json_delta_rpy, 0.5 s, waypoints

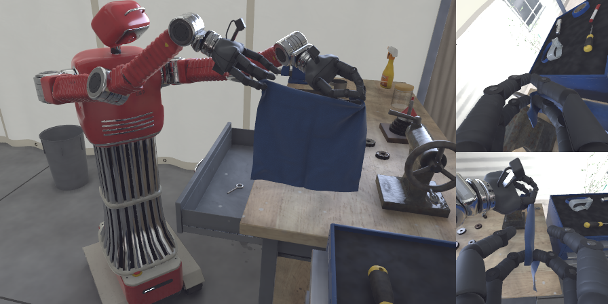R 759 184 510, 66 60 -45, 68 -73 1, 44, tips 18 -30 147, 18 30 147, -18 7 141, -18 -8 141. L 912 330 487, 95 8 -31, -16 -72 -68, 0, tips 18 3 148, 18 -7 149, -18 -8 147, -18 7 148. Camera 1447 -352 744, -76 47 -45, 52 85 1

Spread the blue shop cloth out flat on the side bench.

{"right": {"position": {"x": -3.3, "y": 6.5, "z": -62.8}, "rotation": {"roll": -3.3, "pitch": 3.6, "yaw": 1.3}, "grip": 0.34, "thumb": {"thumb_x": 0.0, "thumb_y": 0.2, "thumb_z": 0.0}, "index": {"index_x": 0.0, "index_y": 0.3, "index_z": 0.5}, "middle": {"middle_x": 0.0, "middle_y": -13.5, "middle_z": -7.1}, "ring": {"ring_x": 0.0, "ring_y": 14.1, "ring_z": -7.5}}, "left": {"position": {"x": -4.0, "y": 0.7, "z": -60.3}, "rotation": {"roll": 4.0, "pitch": 7.4, "yaw": -2.1}, "thumb": {"thumb_x": 0.0, "thumb_y": -17.1, "thumb_z": -9.2}, "index": {"index_x": 0.0, "index_y": 26.5, "index_z": -14.4}, "middle": {"middle_x": 0.0, "middle_y": 23.9, "middle_z": -12.0}, "ring": {"ring_x": 0.0, "ring_y": -25.0, "ring_z": -13.9}}}
